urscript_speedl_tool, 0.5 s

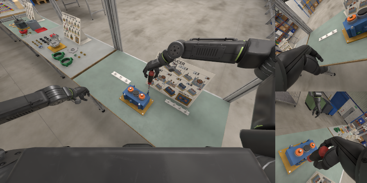R 79 403 382, 3 100 0, -97 3 23, 37, tips 12 14 104, 20 64 105, 5 64 105, -8 33 53, -18 33 48. L -322 508 297, 0 100 0, -17 0 -99, 10, tips 13 -24 105, 13 -56 106, 5 -37 62, -9 -34 55, -18 -33 50. Base. Head 0 56. Camera 1551, 0 83 56, 100 0 0

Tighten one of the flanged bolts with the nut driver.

speedl(in_tool([0.000, 0.000, -0.001, 0.00, 0.00, -1.44]), a=5) # right
rq_move(169) # right
set_thumb([0.000, 0.010, 0.000]) # right
set_index([0.000, -0.010, 0.000]) # right
set_middle([0.000, -0.010, 0.000]) # right
set_ring([0.000, 0.000, 0.000]) # right
set_little([0.000, 0.000, 0.003]) # right
speedl(in_tool([-0.001, -0.001, 0.000, 0.00, 0.00, 0.00]), a=5) # left
rq_move(225) # left
set_thumb([0.000, 0.000, 0.000]) # left
set_index([0.000, 0.000, 0.000]) # left
set_middle([0.000, 0.000, 0.000]) # left
set_ring([0.000, 0.000, 0.000]) # left
set_little([0.000, 0.000, 0.000]) # left
set_base([0.000, 0.000, 0.000])
set_head([0.00, 0.00])
